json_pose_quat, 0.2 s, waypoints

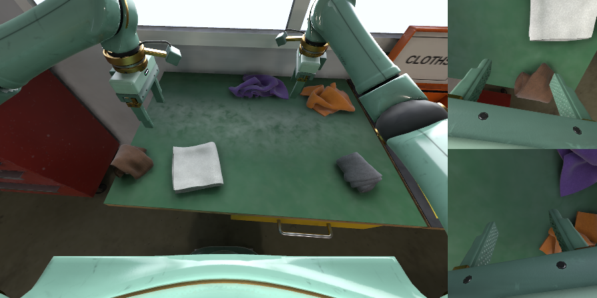R 641 -235 937, 11 -2 -99, 97 -21 11, 70. L 481 182 981, 0 0 -100, -100 9 0, 81. Base. Head 0 57. Camera 170 1 1279, 54 0 -84, 0 -100 0
{"right": {"position": [0.641, -0.235, 0.937], "rotation": [0.041, 0.777, 0.627, 0.035], "gripper": 0.070}, "left": {"position": [0.481, 0.182, 0.981], "rotation": [0.001, -0.675, 0.738, -0.002], "gripper": 0.081}, "base": [0.000, 0.000, 0.000], "head": [0.001, 0.999]}

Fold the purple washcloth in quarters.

{"right": {"rotation": [0.040, 0.777, 0.627, 0.035]}, "left": {"position": [0.481, 0.181, 0.981], "rotation": [0.001, -0.675, 0.738, -0.001]}, "base": [0.018, -0.032, 0.032], "head": [0.004, 0.997]}
